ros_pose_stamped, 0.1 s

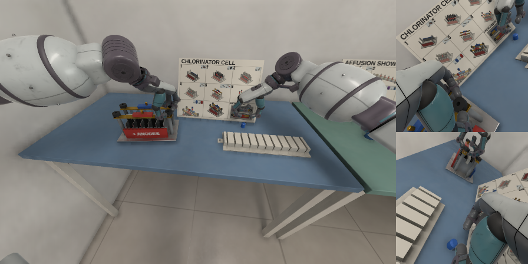R 834 16 56, 1 0 -100, -20 98 0, 19, tips 25 31 133, 25 86 135, 9 54 93. L 645 319 114, -1 0 -100, -100 9 1, 17, tips 25 -32 133, 27 -83 135, 9 -56 87. Camera 257 31 416, 71 28 -65, 37 -93 0
right_pose: {position: {x: 0.8336, y: 0.0155, z: 0.0559}, orientation: {x: -0.102, y: 0.995, z: -0.002, w: 0.003}}
right_gripper: {position: 0.0191}
right_thumb: {thumb_x: 0.0245, thumb_y: 0.0305, thumb_z: 0.1334}
right_index: {index_x: 0.0253, index_y: 0.0858, index_z: 0.1347}
right_middle: {middle_x: 0.0087, middle_y: 0.0543, middle_z: 0.0926}
left_pose: {position: {x: 0.6446, y: 0.3186, z: 0.1140}, orientation: {x: 0.674, y: -0.739, z: -0.003, w: 0.003}}
left_gripper: {position: 0.0175}
left_thumb: {thumb_x: 0.0249, thumb_y: -0.0318, thumb_z: 0.1334}
left_index: {index_x: 0.0269, index_y: -0.0832, index_z: 0.1346}
left_middle: {middle_x: 0.0088, middle_y: -0.0562, middle_z: 0.0865}

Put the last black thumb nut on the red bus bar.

right_pose: {position: {x: 0.8337, y: 0.0155, z: 0.0558}, orientation: {x: -0.102, y: 0.995, z: -0.002, w: 0.003}}
right_thumb: {thumb_x: 0.0246, thumb_y: 0.0307, thumb_z: 0.1333}
right_index: {index_x: 0.0250, index_y: 0.0859, index_z: 0.1347}
right_middle: {middle_x: 0.0087, middle_y: 0.0547, middle_z: 0.0922}
left_pose: {position: {x: 0.6447, y: 0.3185, z: 0.1140}, orientation: {x: 0.674, y: -0.739, z: -0.003, w: 0.003}}
left_gripper: {position: 0.0000}
left_thumb: {thumb_x: 0.0247, thumb_y: -0.0390, thumb_z: 0.1319}
left_index: {index_x: 0.0271, index_y: -0.0749, index_z: 0.1331}
left_middle: {middle_x: 0.0088, middle_y: -0.0562, middle_z: 0.0862}
